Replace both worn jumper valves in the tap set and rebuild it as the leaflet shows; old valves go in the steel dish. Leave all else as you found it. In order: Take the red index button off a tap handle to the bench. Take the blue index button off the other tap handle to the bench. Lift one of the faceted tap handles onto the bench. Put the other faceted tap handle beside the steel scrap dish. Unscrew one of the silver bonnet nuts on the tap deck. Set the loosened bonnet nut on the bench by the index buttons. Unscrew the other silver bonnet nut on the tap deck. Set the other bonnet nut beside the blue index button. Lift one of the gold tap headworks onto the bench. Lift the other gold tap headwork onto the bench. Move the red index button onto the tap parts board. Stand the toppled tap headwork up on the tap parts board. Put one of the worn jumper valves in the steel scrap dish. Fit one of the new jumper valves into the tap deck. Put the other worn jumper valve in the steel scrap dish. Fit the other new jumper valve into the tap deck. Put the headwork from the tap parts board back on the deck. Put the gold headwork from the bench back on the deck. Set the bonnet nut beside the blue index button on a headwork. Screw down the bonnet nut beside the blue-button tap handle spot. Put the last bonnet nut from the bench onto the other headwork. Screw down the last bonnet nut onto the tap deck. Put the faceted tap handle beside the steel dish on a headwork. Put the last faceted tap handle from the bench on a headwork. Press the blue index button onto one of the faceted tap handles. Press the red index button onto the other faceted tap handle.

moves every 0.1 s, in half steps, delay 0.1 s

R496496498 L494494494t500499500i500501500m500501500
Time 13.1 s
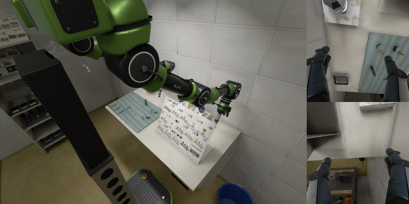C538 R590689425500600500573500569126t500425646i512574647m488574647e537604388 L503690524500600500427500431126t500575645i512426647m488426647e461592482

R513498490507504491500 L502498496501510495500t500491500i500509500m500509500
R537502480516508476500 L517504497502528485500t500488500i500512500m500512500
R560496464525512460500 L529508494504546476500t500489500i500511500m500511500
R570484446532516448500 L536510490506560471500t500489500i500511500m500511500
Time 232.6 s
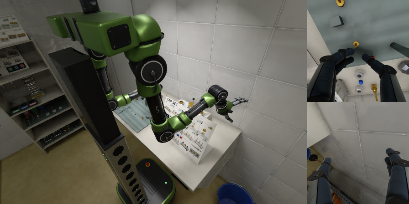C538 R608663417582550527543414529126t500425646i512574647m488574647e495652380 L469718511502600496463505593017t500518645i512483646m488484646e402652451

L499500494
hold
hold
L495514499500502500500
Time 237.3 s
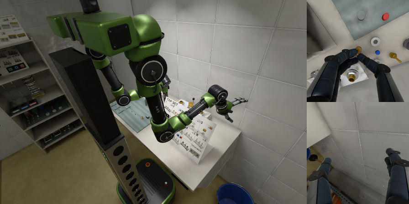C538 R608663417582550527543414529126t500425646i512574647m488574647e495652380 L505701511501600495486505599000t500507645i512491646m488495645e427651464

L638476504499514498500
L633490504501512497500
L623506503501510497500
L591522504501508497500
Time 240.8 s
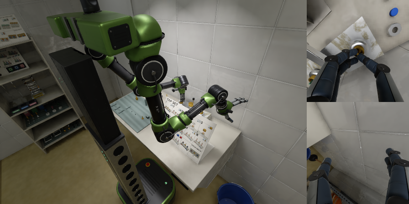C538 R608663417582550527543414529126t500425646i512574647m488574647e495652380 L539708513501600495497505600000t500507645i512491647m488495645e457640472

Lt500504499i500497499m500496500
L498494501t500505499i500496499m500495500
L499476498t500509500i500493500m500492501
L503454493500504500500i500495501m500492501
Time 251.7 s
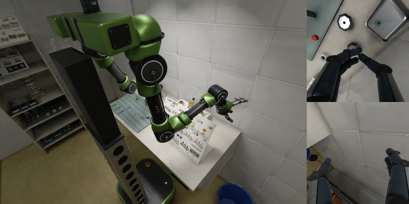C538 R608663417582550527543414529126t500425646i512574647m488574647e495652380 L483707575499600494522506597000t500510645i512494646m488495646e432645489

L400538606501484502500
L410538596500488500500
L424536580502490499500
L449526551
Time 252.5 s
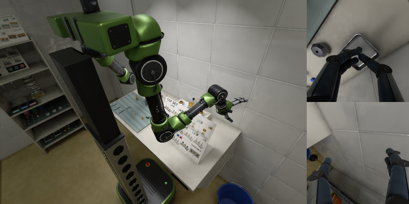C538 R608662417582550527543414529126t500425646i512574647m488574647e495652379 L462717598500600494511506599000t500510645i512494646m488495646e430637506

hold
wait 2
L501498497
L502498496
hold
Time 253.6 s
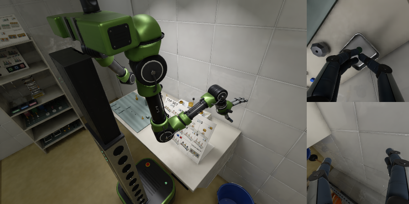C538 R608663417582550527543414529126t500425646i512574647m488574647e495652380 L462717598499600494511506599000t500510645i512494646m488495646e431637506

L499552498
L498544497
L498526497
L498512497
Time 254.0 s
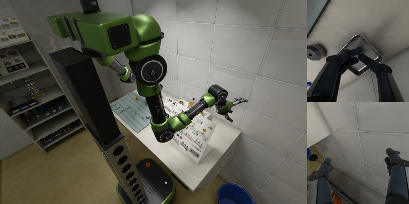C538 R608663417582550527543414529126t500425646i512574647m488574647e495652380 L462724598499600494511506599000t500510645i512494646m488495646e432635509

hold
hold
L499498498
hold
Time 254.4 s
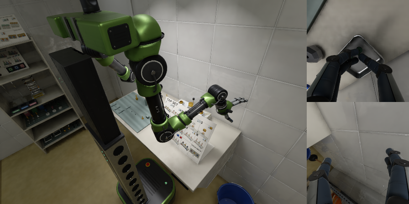C538 R608663417582550527543414529126t500425646i512574647m488574647e495652379 L462726598499600494511506599000t500510645i512494646m488495646e432634510

Li500502499
Lt500499500i500501500
L499496498t500501500i500499500m500499500
Lt500502500i500498500m500497500
Lt500504500i500496500m500496500
L499496498t500505500i500495500m500495500
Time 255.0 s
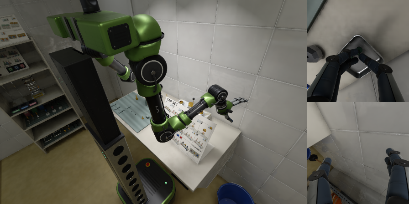C538 R608663417582550527543414529126t500425646i512574647m488574647e495652380 L462726598499600494511506599000t500511645i512492647m488495646e432634510

L499492498t500507500i500492500m500491501
L498480497t500504500i500493500m500491501
L496464489500496500500t500503500
L483450464500484500500
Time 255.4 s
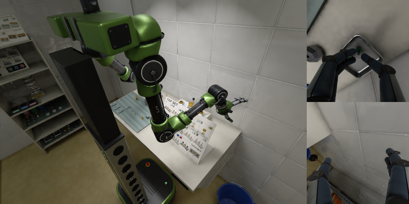C538 R608663417582550527543414529126t500425646i512574647m488574647e495652380 L462725599499600495511505599014t500517645i512486647m488487646e432634509

L471442436500468500500
L455448406500452500500
L448456386500440500500
L442468376500434500500
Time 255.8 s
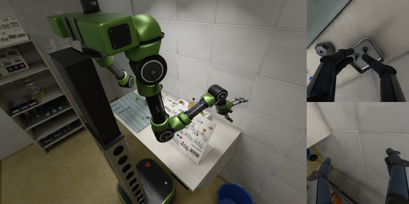C538 R608663417582550527543414529126t500425646i512574647m488574647e495652380 L459717591500600495498505600018t500518645i512483647m488483647e428642498

L440478373500430500500
L439484371500430500500
L438490369498430501500
L438492369498428501500
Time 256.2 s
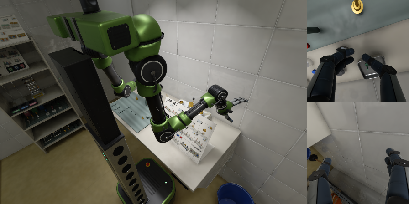C538 R608663417582550527543414529126t500425646i512574647m488574647e495652380 L450713572503600496464505593018t500518645i512483647m488483647e421650479

L438496369498428501500
L438498369498428501500
L438500369498428501500
L438500369498426501500
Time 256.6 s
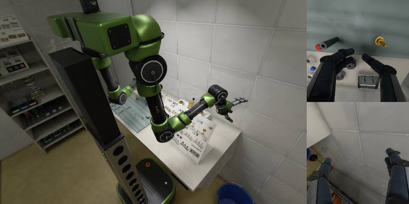C538 R608663417582550527543414529126t500425646i512574647m488574647e495652380 L441712552505600497432506573018t500518645i512483647m488483647e414652463

L439502371498426501500
L444504380498430501500
L450504397498440501500
L464504428499458503500
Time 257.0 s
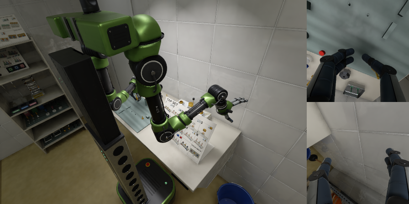C538 R608663417582550527543414529126t500425646i512574647m488574647e495652380 L432712533506600498409506542018t500518645i512483647m488483647e408652448

hold
hold
hold
L498500497
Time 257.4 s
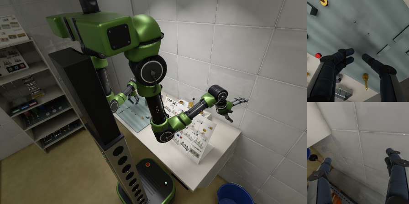C538 R608663417582550527543414529126t500425646i512574647m488574647e495652380 L428713524505600499403505525018t500518645i512483647m488483647e405651442

hold
hold
B500492500
B500479500
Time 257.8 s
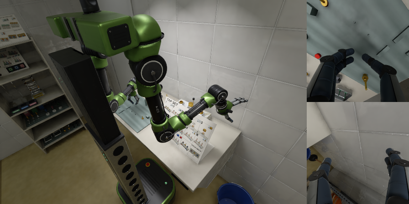C538 R608663417582550527543414529126t500425646i512574647m488574647e495652380 L428713524505600499403505525018t500518645i512483647m488483647e405651442

B499464500
B499454500
B499446500
B499444500
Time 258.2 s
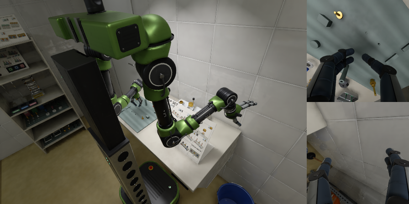C538 R619662406582550527543414529126t500425646i512574647m488574647e504652370 L438713512505600499403505525018t500518645i512483647m488483647e413651433

B498447500
B499455500
B499466500
B500481500
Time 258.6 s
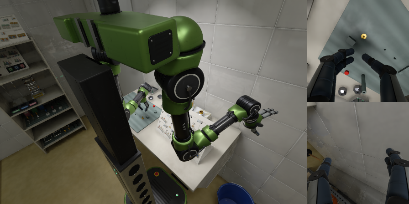C538 R634663388582550527543414528126t500425646i512574647m488574647e518652353 L454712495504600499403504525018t500518645i512483647m488483647e428651416

hold
hold
hold
hold
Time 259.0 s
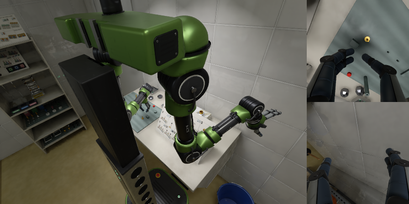C538 R635662388582550527543414529126t500425646i512574647m488574647e522652350 L455713494505600499403505525018t500518645i512483647m488483647e432651413

hold
hold
hold
hold
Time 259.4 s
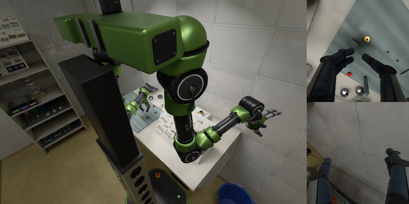C538 R635663387582550527543414529126t500425646i512574647m488574647e522652350 L455713494505600499403505525018t500518645i512483647m488483647e432651413

hold
L484514496500494500500
L471528487500490500500
L457544479499484498500
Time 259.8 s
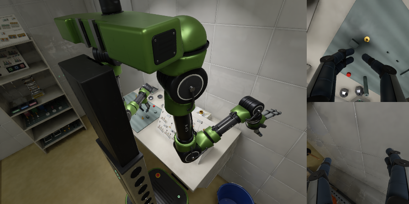C538 R635663387582550527543414529126t500425646i512574647m488574647e522652350 L454714494505600499403505524018t500518645i512483647m488483647e432651413

L453554477499480498500
L461552481
L474544488500488500500
L486530492
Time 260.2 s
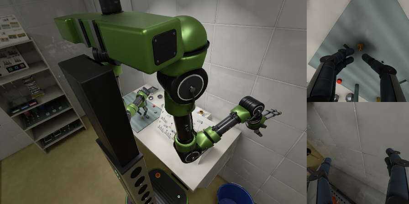C538 R635663387582550527543414529126t500425646i512574647m488574647e522652350 L448722491506600499401506515018t500518645i512483647m488483647e432651410

hold
hold
hold
hold
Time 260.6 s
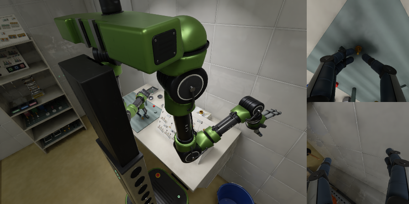C538 R635663387582550527543414529126t500425646i512574647m488574647e522652350 L447724490505600499401505513018t500518645i512483647m488483647e432650409

hold
L498498497
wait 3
Lt500496500i500504500m500504500
Li500505500m500505500
L500500500t500495500i500505500m500505500
Lt500495500i500505500m500505500
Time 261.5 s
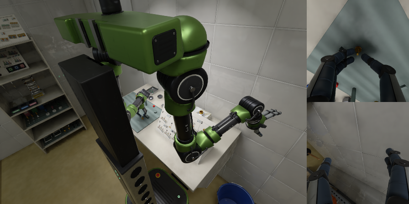C538 R635663387582550527543414529126t500425646i512574647m488574647e522652350 L447724490505600499401505513013t500516645i512485647m488486647e432650409

Lt500495500i500505500m500505500
Lt500495500i500505500m500505500
Lt500495500i500506500m500506500
Lt500495500i500505500m500505500
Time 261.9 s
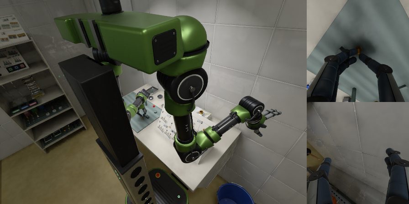C538 R635663387582550527543414529126t500425646i512574647m488574647e522652350 L447724490505600499401505513002t500510645i512491647m488491647e432650409

Lt500499499i500502499m500501499
Lt500498498i500503497m500501498
Lt500498498
Lt500495498i500506498m500503499
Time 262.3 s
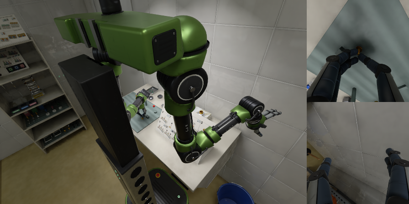C538 R635663387582550527543414529126t500425646i512574647m488574647e522652350 L447724490505600499401505513000t500509645i512492647m488495646e432650409

Lt500495499
hold
hold
hold
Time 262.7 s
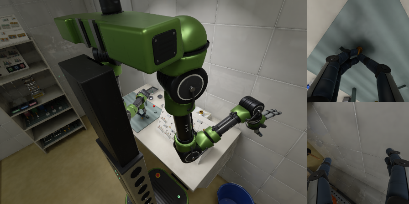C538 R635663387582550527543414529126t500425646i512574647m488574647e522652350 L447724490505600499401505513000t500507645i512492647m488497645e432650409

L499496498
L505480501500504500500
L514460508500508500500
L544440523500522500500
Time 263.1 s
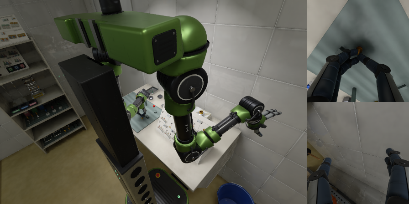C538 R635663387582550527543414529126t500425646i512574647m488574647e522652350 L447724490505600499401505513000t500507645i512492647m488497645e432650409

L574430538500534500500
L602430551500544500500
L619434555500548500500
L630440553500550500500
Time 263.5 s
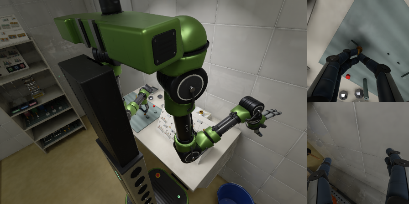C538 R635663387582550527543414529126t500425646i512574647m488574647e522652350 L456714495505600499404505528000t500507645i512492647m488497645e432651414

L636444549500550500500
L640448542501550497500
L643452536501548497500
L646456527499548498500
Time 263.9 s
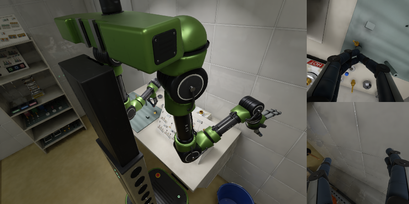C538 R635663387582550527543414529126t500425646i512574647m488574647e522652350 L477706503503600497415504552000t500506645i512496646m488496646e438653426

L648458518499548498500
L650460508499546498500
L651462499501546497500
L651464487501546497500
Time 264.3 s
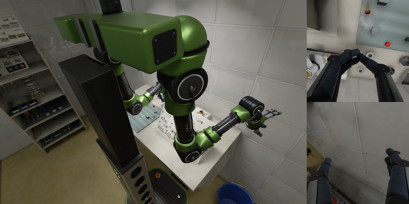C538 R635663387582550527543414529126t500425646i512574647m488574647e522652350 L500699507503600496431505572000t500506645i512496646m488496646e448652437

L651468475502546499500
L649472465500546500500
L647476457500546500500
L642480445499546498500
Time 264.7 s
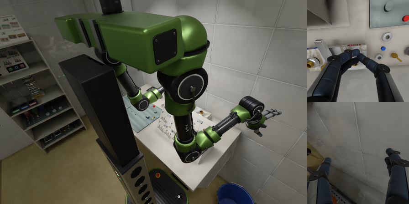C538 R635663387582550527543414529126t500425646i512574647m488574647e522652350 L523694505502600496450504587000t500506645i512496646m488496646e460649443

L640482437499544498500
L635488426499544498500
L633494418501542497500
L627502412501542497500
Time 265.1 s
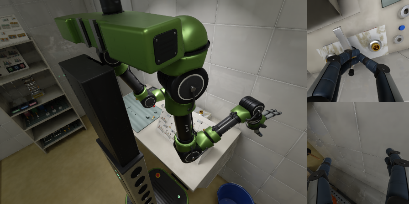C538 R635663387582550527543414529126t500425646i512574647m488574647e522652350 L545692496500600495473505596000t500506645i512496646m488496646e473645444

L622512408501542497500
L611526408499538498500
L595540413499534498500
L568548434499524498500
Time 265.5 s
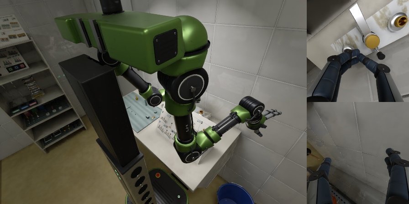C538 R635663387582550527543414529126t500425646i512574647m488574647e522652350 L565693482500600496495504600000t500506645i512496646m488496646e483640441

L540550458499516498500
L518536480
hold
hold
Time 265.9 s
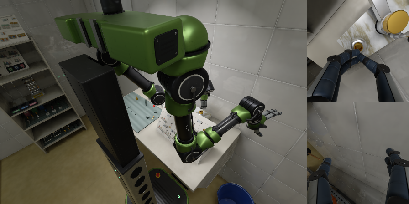C538 R635663387582550527543414529126t500425646i512574647m488574647e522652350 L574701474499600495506505600000t500506645i512496646m488496646e489637439

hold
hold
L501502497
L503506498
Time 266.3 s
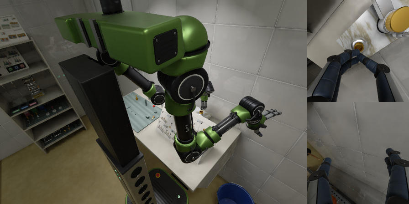C538 R635663387582550527543414529126t500425646i512574647m488574647e521652350 L574702474500600495506505600000t500506645i512496646m488496646e490637439

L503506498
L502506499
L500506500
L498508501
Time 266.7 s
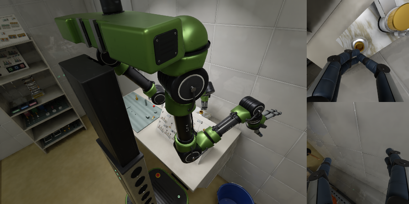C538 R635663387582550527543414529126t500425646i512574647m488574647e522652350 L575703473500600495506505600000t500506645i512496646m488496646e490636439

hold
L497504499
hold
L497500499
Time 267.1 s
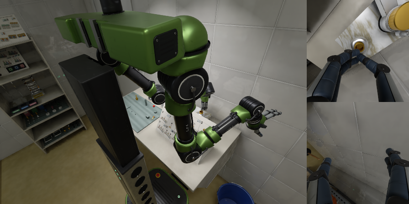C538 R635663387582550527543414529126t500425646i512574647m488574647e522652350 L576704473500600495506505600000t500506645i512496646m488496646e491636439

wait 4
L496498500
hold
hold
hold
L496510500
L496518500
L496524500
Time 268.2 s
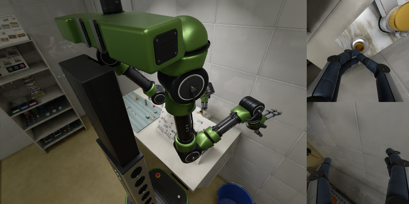C538 R635663387582550527543414529126t500425646i512574647m488574647e522652350 L575704473500600495506505600000t500506645i512496646m488496646e491636439

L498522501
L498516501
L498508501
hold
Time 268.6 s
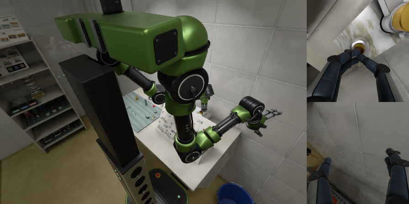C538 R635663387582550527543414529126t500425646i512574647m488574647e522652350 L575708473500600495506505600000t500506645i512496646m488496646e491636440

hold
hold
L492468502t500500499i500499500m500499501
L487438510500498500500t500508501i500491501m500491502
L469412530500496500500t500517501i500482501m500486501
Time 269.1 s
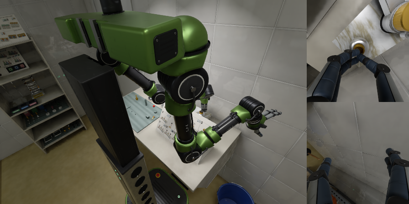C538 R635663387582550527543414529126t500425646i512574647m488574647e522652350 L575708473500600495506505600000t500506645i512496646m488496646e491636440

L449404551500492500500t500520501i500480500m500481500
L425414570500490500500m500484500
L408432583502488499500
L395452589503488501500i500496500
